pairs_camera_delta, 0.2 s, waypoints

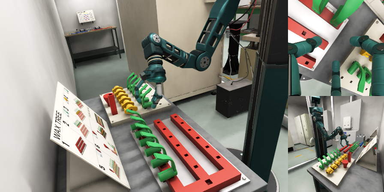R 21 22 808, -18 93 33, -47 -38 80, 62, tips 0 -40 153, 34 19 153, -34 20 153. Base. Camera 1369, -13 -89 -44

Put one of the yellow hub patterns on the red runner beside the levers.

position x=+1 y=-1 z=+0 rotation rx=-0.1 ry=+0.0 rz=+0.0 grip=-1 thumb thumb_x=+0 thumb_y=+0 thumb_z=+0 index index_x=+0 index_y=+0 index_z=+0 middle middle_x=+0 middle_y=+0 middle_z=+0 | base forward=+47 left=-2 turn_left=-4.4
